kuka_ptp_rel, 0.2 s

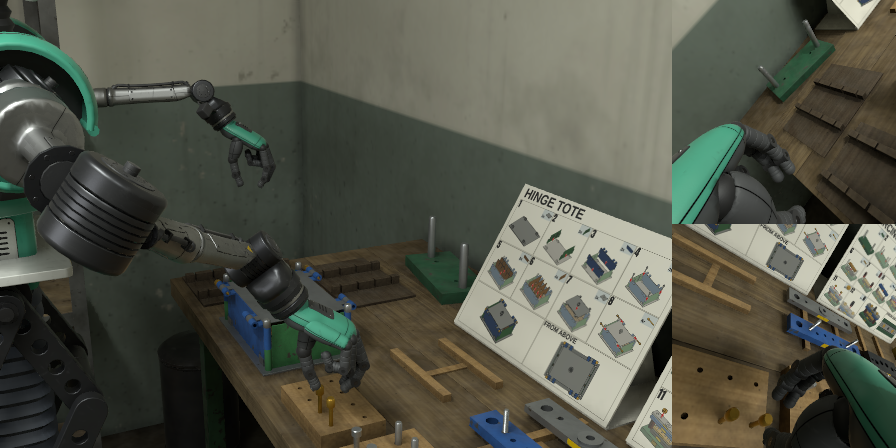R joints 40 81 -76 124 21 -58 88, 381 -324 94, 0 0 -100, 94 -34 0, 27, tips 15 26 124, 23 67 126, 6 68 125, -10 40 66, -22 39 60. L joints 34 69 -34 87 84 -56 -17, 512 405 202, -3 -2 -100, -92 40 2, 31, tips 15 -24 124, 23 -70 125, 6 -70 125, -10 -40 66, -21 -39 60. Torso joints 420. Base. Camera -39 -1276 664, 39 87 -31, 91 -41 0

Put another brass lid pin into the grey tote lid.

R: PTP_REL {A1 0.01, A2 -0.02, A3 0.00, A4 -0.05, A5 0.03, A6 0.02, A7 -0.03}
R: GRIP(26.5)
L: PTP_REL {A1 0.23, A2 -0.22, A3 0.12, A4 -0.65, A5 0.19, A6 0.10, A7 -2.14}
L: GRIP(30.5)
